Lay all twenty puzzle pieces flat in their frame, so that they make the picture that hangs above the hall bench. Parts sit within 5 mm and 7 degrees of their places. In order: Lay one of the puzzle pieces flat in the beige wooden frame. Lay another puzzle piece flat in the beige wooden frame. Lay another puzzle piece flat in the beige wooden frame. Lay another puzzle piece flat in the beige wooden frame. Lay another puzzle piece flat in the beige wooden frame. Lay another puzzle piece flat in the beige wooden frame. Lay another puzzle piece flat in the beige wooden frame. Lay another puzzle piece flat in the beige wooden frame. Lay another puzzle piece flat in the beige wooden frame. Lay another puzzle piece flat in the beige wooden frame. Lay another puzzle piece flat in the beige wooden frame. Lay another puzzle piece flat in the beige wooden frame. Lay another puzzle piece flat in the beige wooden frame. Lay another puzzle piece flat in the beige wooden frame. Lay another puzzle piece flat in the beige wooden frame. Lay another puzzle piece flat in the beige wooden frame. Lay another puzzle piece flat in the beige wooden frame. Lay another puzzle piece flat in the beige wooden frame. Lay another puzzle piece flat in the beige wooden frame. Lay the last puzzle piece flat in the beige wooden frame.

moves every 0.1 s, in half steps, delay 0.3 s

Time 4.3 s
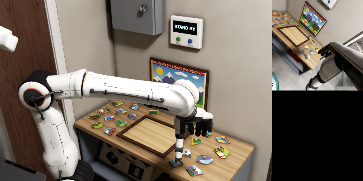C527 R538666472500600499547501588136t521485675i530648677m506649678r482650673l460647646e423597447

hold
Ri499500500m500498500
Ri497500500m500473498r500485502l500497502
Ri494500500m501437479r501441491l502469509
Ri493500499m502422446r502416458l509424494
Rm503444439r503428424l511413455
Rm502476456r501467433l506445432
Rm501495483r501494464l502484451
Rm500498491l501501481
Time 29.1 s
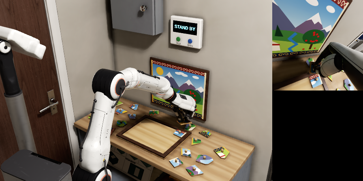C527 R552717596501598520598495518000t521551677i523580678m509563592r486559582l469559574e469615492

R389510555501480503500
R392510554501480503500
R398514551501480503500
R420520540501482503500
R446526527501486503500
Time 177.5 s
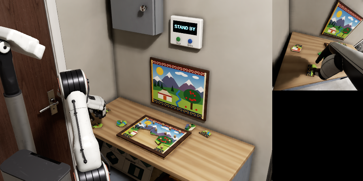C527 R432724616497598519593496536010t521544676i522589678m509562605r486557594l470555585e435618500

R501498498
hold
hold
hold
hold
R502498497
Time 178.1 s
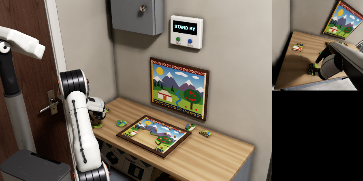C527 R433726616496598520593496537010t521544676i522589678m509562605r486557594l470555585e435618500

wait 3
R501512498
R503526499t500502500i500497500
R504530497t500505500i500495500
R502522497i500495500
R502510497t500504500i501495500
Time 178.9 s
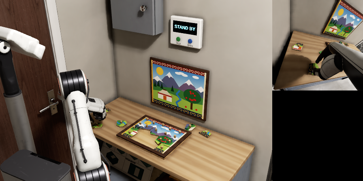C527 R433729616496598520593496537009t521544676i522588678m509562605r486557594l470555585e434618501

R501504498t500504500i501495500
Rt500504500i501495500
Rt500504500i501495500
Rt500501499i500497499
Rt500505498i500494497m500500497r500501497l500501498
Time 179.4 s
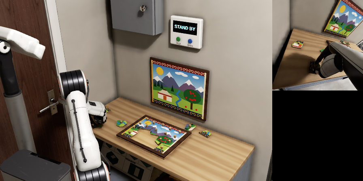C527 R433732615496598520593496537000t521550677i523581679m509562605r486557594l470555585e434619502

Rt500506498i500493497m500499495r500500496l501500496
Rr500500496l501501496
Rm500500495r500500496l501501496
R501494498i501494498m500500495r500500496l501501496
R501490498r500500496
R501484498t501506498m500500496r500501496l500501497
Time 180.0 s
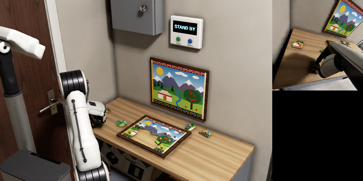C527 R433732615496598520593496537000t521551676i523580678m509561601r486557590l470556581e434619502

R502474497m500500496r499501496l500501497
R507464495497496498500
R525458484489480496500m500501497r499502498l500501498
R546460471482466492500
R567460457480454487500
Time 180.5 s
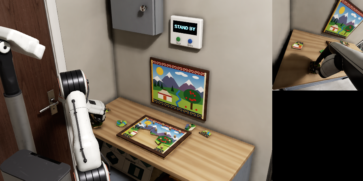C527 R433728615497598520593496537000t521551676i523579678m509562594r486558584l470558575e435618500

R580464446482446488500
R586474440489444491500
R583484438496446495500
R568490449499456497500
R555494460500466500500
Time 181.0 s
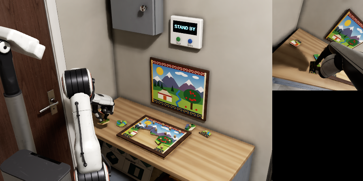C527 R449718605502600503570496571000t521551676i523579678m509563592r486559582l469558574e446610481

R548496467500472500500
R545496468500474500500
R538496473500478500500
R531496478500482500500
R528498479500482500500
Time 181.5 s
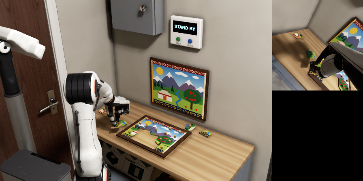C527 R465717594502600503539496592000t521551676i523579678m509563592r486559582l469558574e449607466

R529498477500482500500
R531500478500482500500
R530498480500482500500
R530500480500482500500
R531502478500482500500
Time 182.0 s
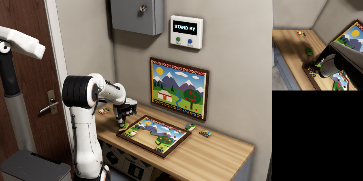C527 R474716588502600504521496598000t521551676i523579678m509563592r486559582l469558574e449607461

R531502478499480502500
R531502478500480500500
R532504479500480500500
R537504475499476502500
R548506467498470503500
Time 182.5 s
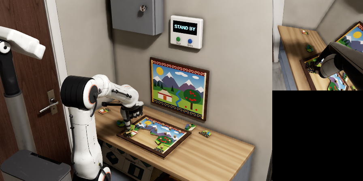C527 R482717583501600504504496600000t521551676i523579678m509563592r486559582l469558574e449607461

R558508462498464503500
R562510459498460508500
R568510453493456517500
R570514450488454521500
R562522459487460520500
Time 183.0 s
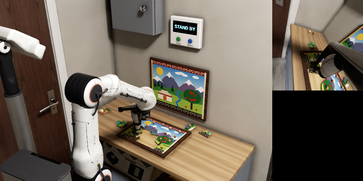C527 R493718575498600504476496597000t521551676i523579678m509563592r486559582l469558574e456608469

R545530473488470518500
R527530485490482510500
R510524494
R499512497
hold
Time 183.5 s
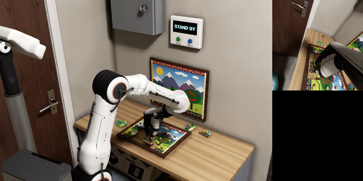C527 R508724565482598494445495583000t521551676i523579678m509563592r486559582l469558574e476615484

R499498497500500500500
hold
hold
hold
hold
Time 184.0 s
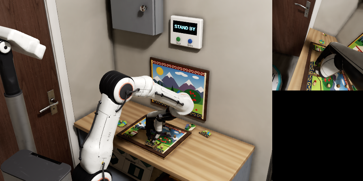C527 R508726565481598492444496582000t521551676i523579678m509563592r486559582l469558574e477615485

R498500499
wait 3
R499500502499504497500
R500502504498508495500
R501506503498504495500
R500508500
R500510500
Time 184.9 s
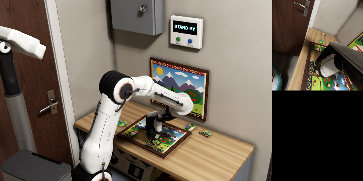C527 R508727565483598492446498584000t521551676i523579678m509563592r486559582l469558574e476615484

R499508497
R500506496
R501504494
R502502492
R503500490
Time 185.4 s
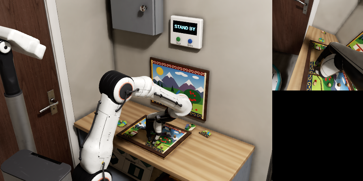C527 R509729565484598492446498584000t521551676i523579678m509563592r486559582l469558574e477615485

R501500494
R501502498t501505499i500496499r500501499
R501500498t500502500i500498500r500500499
Rt500499500i500501500r500499500
Rt500498500r500500501
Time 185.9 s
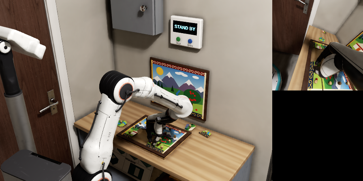C527 R509730564484598492446498584000t521551676i523580678m509563592r486560582l469558574e477615485

Rt500497500i500501500
R498498499t500497500i500502500
R498496499t500494500i499507500m500500502r500499502l500499502
R500490500t500494500i499507499m500500503r500498506
R499480502t500497500i499506500m500496506r500498506l501496505
R490468510501502498500m500497507r500499506l502497505
R478460522501504498500m499498506r500500505l501497504
